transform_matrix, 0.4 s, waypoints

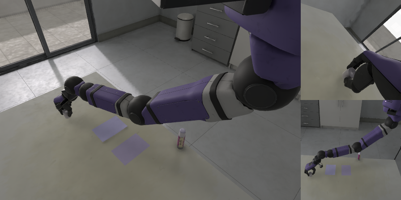R 485 -549 60, -1 0 -100, 66 -75 0, 25, tips 15 27 121, 24 66 123, 6 67 123, -8 29 70, -16 30 61. Base. Camera 309 236 771, -23 -71 -67, -95 31 0
matrix: 0.751 0.660 -0.009 0.485 0.660 -0.751 -0.001 -0.549 -0.007 -0.005 -1.000 0.060; gripper: 0.025; thumb: 0.015 0.027 0.121; index: 0.024 0.066 0.123; middle: 0.006 0.067 0.123; ring: -0.008 0.029 0.070; little: -0.016 0.030 0.061
base: 0.000 0.000 0.000

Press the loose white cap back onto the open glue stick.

matrix: 0.751 0.661 -0.010 0.485 0.661 -0.751 0.000 -0.550 -0.007 -0.006 -1.000 0.136; gripper: 0.010; thumb: 0.016 0.040 0.117; index: 0.023 0.060 0.122; middle: 0.006 0.061 0.120; ring: -0.008 0.028 0.064; little: -0.017 0.031 0.057
